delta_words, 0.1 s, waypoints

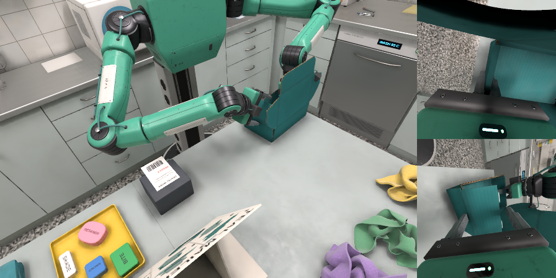R 139 516 680, 60 60 53, 45 -80 39, 91. L 285 604 816, 7 100 -6, -75 2 -66, 9. Camera 625, -7 68 73, 100 10 0

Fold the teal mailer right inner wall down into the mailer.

R left 4 down 1 near 5 tipaway 4 tipright 5 close 3 L down 5 tipaway 0 close 5
